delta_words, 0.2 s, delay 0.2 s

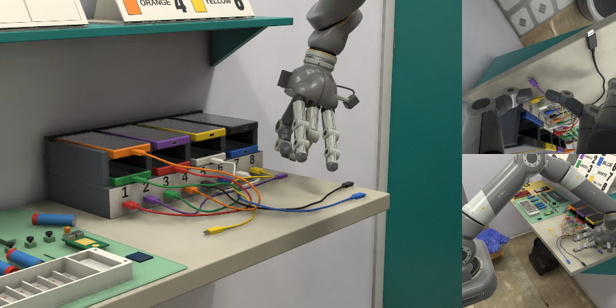R 108 310 1366, -31 94 -17, 28 -8 -96, 22, tips 0 -23 157, 30 125 157, 0 22 160, -30 125 157. Camera 352, 0 22 98, 100 1 0

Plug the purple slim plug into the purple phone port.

R left 8 up 1 away 4 tipaway 0t500500500i500500500m500500500r500500500
